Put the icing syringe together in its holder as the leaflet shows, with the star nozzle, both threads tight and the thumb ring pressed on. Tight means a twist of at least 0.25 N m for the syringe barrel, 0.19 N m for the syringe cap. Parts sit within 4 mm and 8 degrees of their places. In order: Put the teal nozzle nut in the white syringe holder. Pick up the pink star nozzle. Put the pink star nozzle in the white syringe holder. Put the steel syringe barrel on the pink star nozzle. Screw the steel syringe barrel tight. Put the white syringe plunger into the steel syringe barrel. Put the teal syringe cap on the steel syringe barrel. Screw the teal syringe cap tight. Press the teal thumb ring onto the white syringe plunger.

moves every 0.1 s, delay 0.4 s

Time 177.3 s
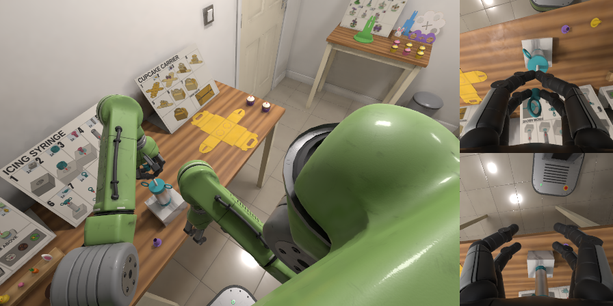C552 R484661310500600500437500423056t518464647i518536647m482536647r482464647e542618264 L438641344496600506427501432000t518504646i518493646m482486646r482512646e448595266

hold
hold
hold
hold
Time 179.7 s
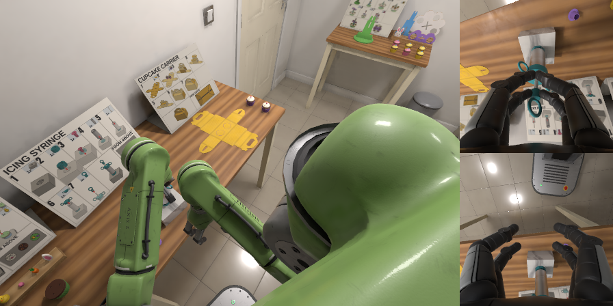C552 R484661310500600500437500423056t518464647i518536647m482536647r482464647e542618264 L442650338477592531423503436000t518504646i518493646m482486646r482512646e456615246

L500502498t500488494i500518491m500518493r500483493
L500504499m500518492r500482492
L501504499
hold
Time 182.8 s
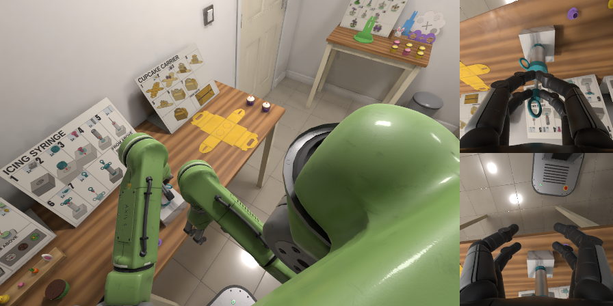C552 R484661310500600500437500423056t518464647i518536647m482536647r482464647e542618264 L442648338477592531424503436000t518504646i518493646m482487646r482512645e456614246

hold
Lr500483492
Lt500497497i500509495m500510496r500491496
Lt500512500i500492499m500496499r500505499
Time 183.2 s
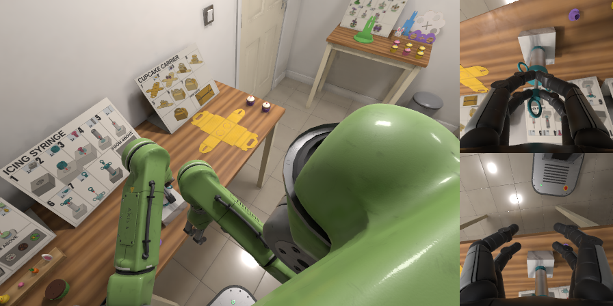C552 R484661310500600500437500423056t518464647i518536647m482536647r482464647e542618264 L442651338477592531424503436000t518504646i518493646m482487646r482512645e456616245

L500499498t500522501i500480501m500486501r500515501
L500497498t500521501i500479502m500485501r500516501
L500490499e500499502
L499482499m500495501r500505501e500496505
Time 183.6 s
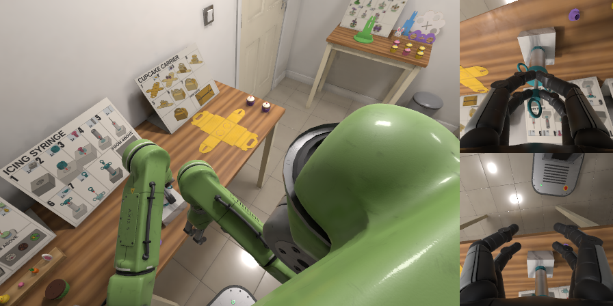C552 R484661310500600500437500423056t518464647i518536647m482536647r482464647e542618264 L442651338477592531424503436000t518505646i518493645m482487646r482513645e456616245

L499472499
L499464498
L501458490
L502458479
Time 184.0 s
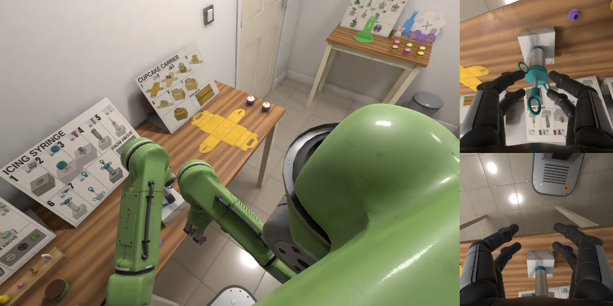C552 R484661310500600500437500423056t518464647i518536647m482536647r482464647e542618264 L442649338477592531423503436038t518527646i518473647m482472646r482528646e456615245

L504469468
L504481459e501499473
Re500499500 L504490455e501509471
L503494456
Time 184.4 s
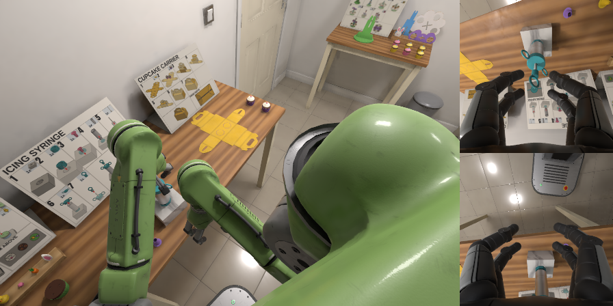C552 R484661310500600499437500423056t518464647i518536647m482536647r482464647e542618264 L442634335477592532423503436040t518528646i518472647m482471647r482529647e456610247

L503497465
L503499475
L502501487
hold
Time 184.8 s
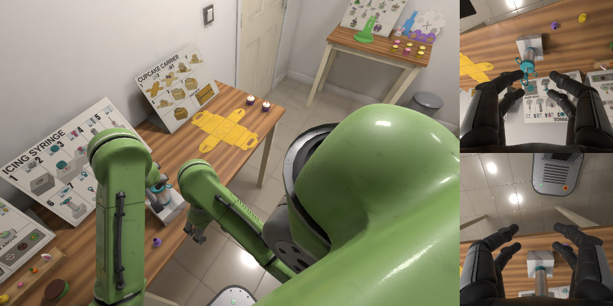C552 R484661310500600499437500423056t518464647i518536647m482536647r482464647e542617264 L444625320477592533423504436040t518528646i518472647m482471647r482529647e456609237

hold
L500500499
hold
hold
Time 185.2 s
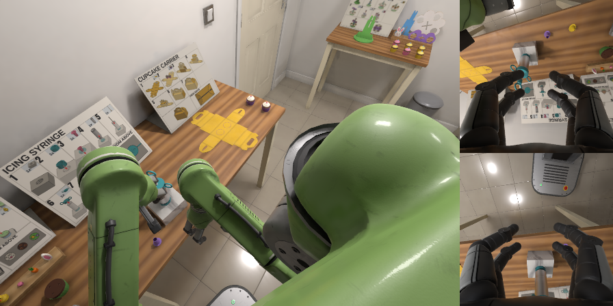C552 R484660310500600500437500423056t518464647i518536647m482536647r482464647e542617265 L445625311477592532423504436040t518528646i518472647m482471647r482529647e456610229

hold
hold
hold
hold
hold
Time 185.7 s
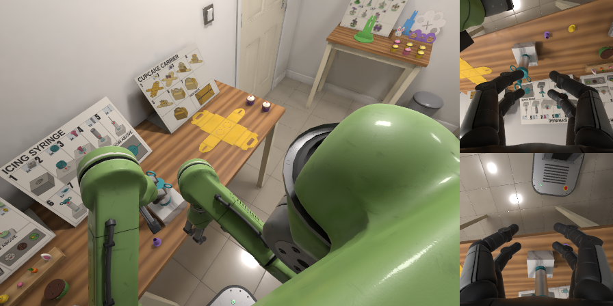C552 R484661310500600500437500423056t518464647i518536647m482536647r482464647e542617264 L445625311477592531424503436040t518528646i518472647m482471647r482529647e456609228

hold
hold
hold
hold
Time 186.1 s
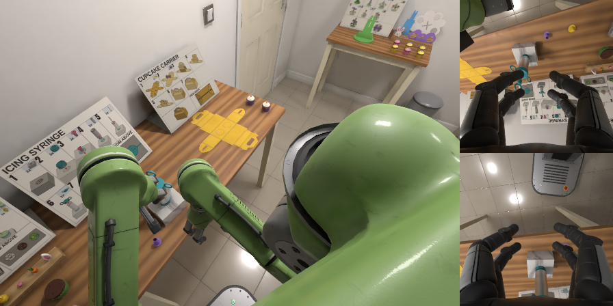C552 R484660310500600500437500423056t518464647i518536647m482536647r482464647e542617264 L445625311477592531424503436040t518528646i518472647m482471647r482529647e456609228

hold
hold
hold
hold
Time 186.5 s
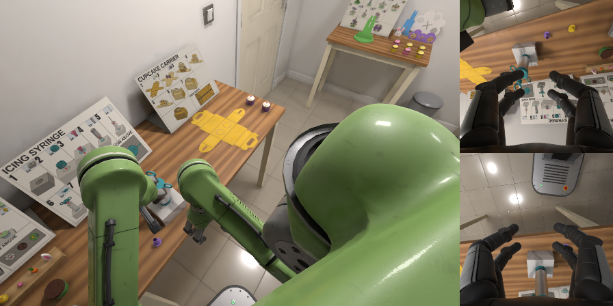C552 R484661310500600500437500423056t518464647i518536647m482536647r482464647e542617264 L445625311477592531424503436040t518528646i518472647m482471647r482529647e456609228

done
